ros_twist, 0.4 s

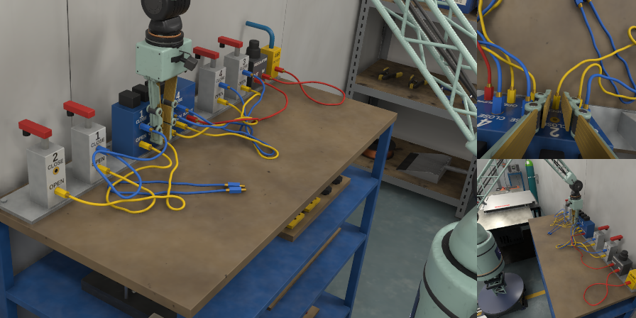R 861 -44 66, 0 0 -100, 0 100 0, 25. Base. Camera -28 1145 823, 42 -77 -48, -85 -52 9

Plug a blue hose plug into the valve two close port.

twist: {linear: {x: -0.060, y: 0.002, z: 0.121}, angular: {x: -0.01, y: 0.00, z: -0.20}}
gripper: {position: 0.025}
cmd_vel: {linear: {x: 0.000, y: 0.000}, angular: {z: 0.000}}
